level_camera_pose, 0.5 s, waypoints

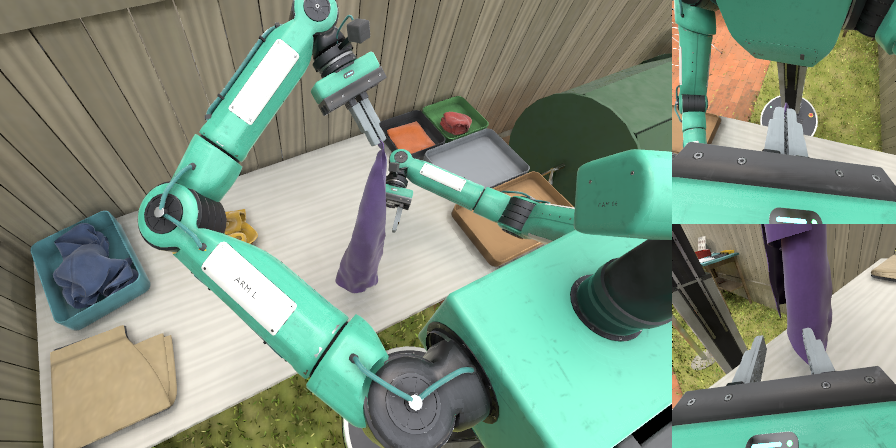R 159 875 546, -27 21 -94, -96 0 27, 44. L 76 435 449, 51 62 -60, -83 17 -54, 2. Base. Camera 1067, 2 85 53, 100 -2 0
R540719387473521406404500527044 L519609362551562440417517446002 B500500500

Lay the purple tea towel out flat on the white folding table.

R538720376473521406404500527030 L519609362551562440417517446000
